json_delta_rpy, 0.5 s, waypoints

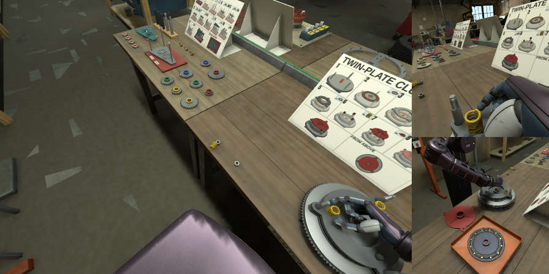R 428 -102 946, -40 65 -65, 82 57 6, 24, tips 13 14 104, 13 65 105, 6 36 61, -8 34 53, -18 34 48. Base. Head 50 55. Camera 97 53 1431, 37 44 -82, 77 -64 0

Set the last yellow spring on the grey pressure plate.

{"arm": {"position": {"x": 2.6, "y": 5.6, "z": 36.9}, "rotation": {"roll": -0.5, "pitch": -0.7, "yaw": 0.5}, "grip": 0.30, "thumb": {"thumb_x": 0.1, "thumb_y": -0.2, "thumb_z": 0.0}, "index": {"index_x": 0.0, "index_y": 0.1, "index_z": 0.0}, "middle": {"middle_x": 0.0, "middle_y": 0.1, "middle_z": 0.9}, "ring": {"ring_x": 0.0, "ring_y": -0.9, "ring_z": 1.7}, "little": {"little_x": 0.0, "little_y": -1.0, "little_z": 1.7}}, "base": {"forward": 0.0, "left": -0.1, "turn_left": 0.0}}
